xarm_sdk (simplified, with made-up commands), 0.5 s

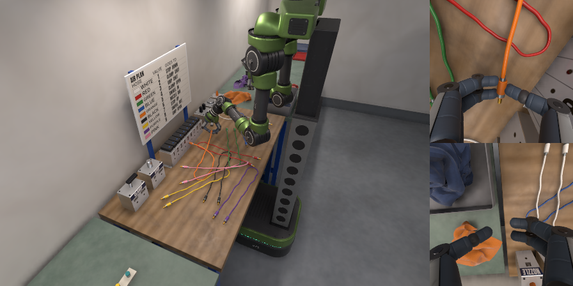R 299 -422 173, -10 0 -99, 0 100 0, 26, tips 0 -22 130, 12 21 131, -12 21 131. L 422 39 46, 3 3 -100, 93 35 4, 8, tips 0 13 127, 12 -12 130, -12 -12 130. Base. Camera -145 1180 969, 34 -71 -62, -91 -41 -3
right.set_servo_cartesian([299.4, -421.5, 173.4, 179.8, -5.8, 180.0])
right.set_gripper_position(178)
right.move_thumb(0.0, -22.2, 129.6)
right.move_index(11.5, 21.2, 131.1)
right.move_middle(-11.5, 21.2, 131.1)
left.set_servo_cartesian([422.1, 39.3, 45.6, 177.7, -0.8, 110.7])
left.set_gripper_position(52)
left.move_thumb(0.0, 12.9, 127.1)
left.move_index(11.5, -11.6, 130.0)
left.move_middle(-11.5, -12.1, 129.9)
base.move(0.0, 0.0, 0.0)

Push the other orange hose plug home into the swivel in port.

right.set_servo_cartesian([299.6, -421.6, 173.0, 179.7, -5.8, 180.0])
right.set_gripper_position(179)
right.move_thumb(0.0, -22.3, 129.8)
right.move_index(11.5, 21.8, 131.2)
right.move_middle(-11.5, 21.9, 131.2)
left.set_servo_cartesian([419.5, -75.5, 82.1, 188.5, 1.0, 142.5])
left.set_gripper_position(0)
left.move_thumb(0.0, 1.4, 120.5)
left.move_index(11.5, -1.9, 124.7)
left.move_middle(-11.5, -1.9, 124.7)
base.move(0.2, 0.0, 0.0)
